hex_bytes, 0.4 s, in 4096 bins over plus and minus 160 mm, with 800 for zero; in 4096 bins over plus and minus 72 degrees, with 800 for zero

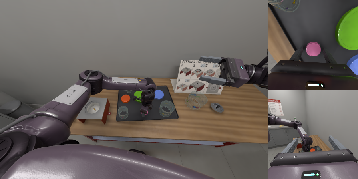R 283 227 303, -93 7 37, 36 -10 93, 110. L 82 651 317, 0 100 0, 38 0 92, 72. Base. Camera 680, 0 77 64, 100 0 0

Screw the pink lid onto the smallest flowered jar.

8008008008008008000008027FF806800800800B58800800800
